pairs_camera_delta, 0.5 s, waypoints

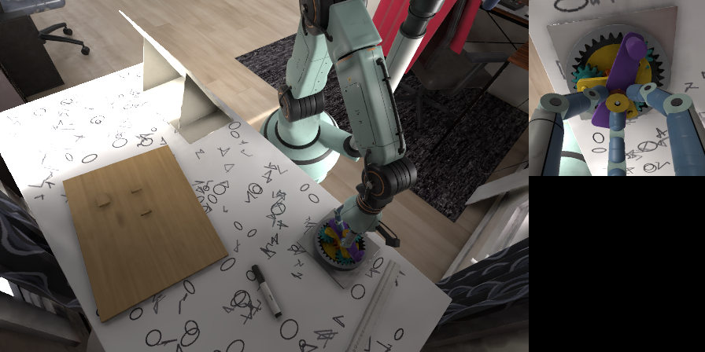R 216 149 753, -8 59 80, -99 2 -12, 25, tips 0 -20 147, 18 11 147, -18 10 147. Base. Camera 753, 9 -59 -80

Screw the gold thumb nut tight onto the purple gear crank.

position x=+0 y=+0 z=+0 grip=-20 thumb thumb_x=+0 thumb_y=+18 thumb_z=-8 index index_x=-21 index_y=-12 index_z=-12 middle middle_x=+21 middle_y=-12 middle_z=-11 | base forward=+0 left=+0 turn_left=+0.0
